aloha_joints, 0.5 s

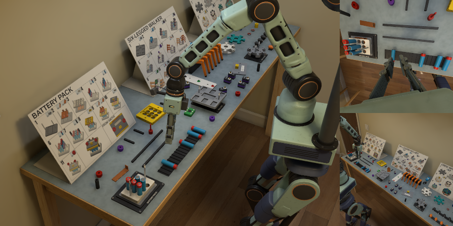R joints -27 27 -12 113 24 37 -7, 466 180 118, 5 18 -98, 9 -98 -17, 21. Torso joints 405. Base. Camera 150 1352 1173, 21 -76 -61, -96 -26 1
[-0.475, 0.464, -0.212, 1.980, 0.424, 0.650, -0.124, 0.15, 0.405, 0.000, 0.000, 0.000]

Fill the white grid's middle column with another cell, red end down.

[-0.339, 0.667, -0.299, 1.751, 0.396, 1.071, -0.092, 0.15, 0.405, 0.000, 0.000, 0.000]
